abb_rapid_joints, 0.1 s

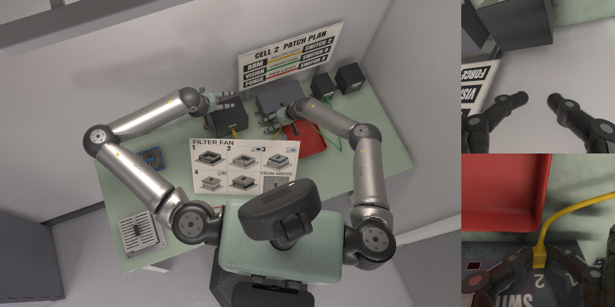R joints 79 5 -122 59 -36 2 24, 653 12 45, 24 25 -94, -60 80 6, 7, tips 0 -13 143, 23 84 143, 0 13 146, -23 87 141. L joints 107 63 -109 121 -66 -22 64, 571 303 306, 52 1 -85, -14 99 -7, 20, tips 0 19 144, 23 -98 133, 0 -18 147, -23 -98 133. Torso joints 870. Base. Camera -82 80 1620, 32 8 -94, 14 -99 -3
T_ROB_R: MoveAbsJ [79.4,5.1,-121.5,58.6,-36.5,2.1,23.7], vmax, fine, tool0;
T_ROB_R: g_MoveTo 7.4;
T_ROB_R: Set_thumb [0.0,-12.6,143.3];
T_ROB_R: Set_index [23.0,84.2,143.0];
T_ROB_R: Set_middle [0.0,12.5,146.1];
T_ROB_R: Set_ring [-23.0,87.0,141.3];
T_ROB_L: MoveAbsJ [107.2,62.6,-108.9,120.8,-65.9,-22.0,63.9], vmax, fine, tool0;
T_ROB_L: g_MoveTo 20.1;
T_ROB_L: Set_thumb [0.0,19.3,144.5];
T_ROB_L: Set_index [23.0,-97.8,133.4];
T_ROB_L: Set_middle [0.0,-18.5,146.6];
T_ROB_L: Set_ring [-23.0,-98.4,132.9];
Set_torso [870.4];
Set_base [0.0,0.0,0.0];

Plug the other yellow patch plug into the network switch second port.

T_ROB_R: MoveAbsJ [79.2,3.9,-121.5,56.1,-35.9,3.0,23.2], vmax, fine, tool0;
T_ROB_R: g_MoveTo 0.0;
T_ROB_R: Set_thumb [0.0,12.4,129.9];
T_ROB_R: Set_index [23.0,88.8,139.8];
T_ROB_R: Set_middle [0.0,-28.9,118.2];
T_ROB_R: Set_ring [-23.0,86.9,141.3];
T_ROB_L: MoveAbsJ [107.0,62.5,-109.0,120.3,-65.6,-21.8,63.4], vmax, fine, tool0;
T_ROB_L: g_MoveTo 20.6;
T_ROB_L: Set_thumb [0.0,19.7,144.6];
T_ROB_L: Set_index [23.0,-102.4,128.7];
T_ROB_L: Set_middle [0.0,-18.3,146.3];
T_ROB_L: Set_ring [-23.0,-102.5,128.8];
Set_base [0.1,0.1,0.0];
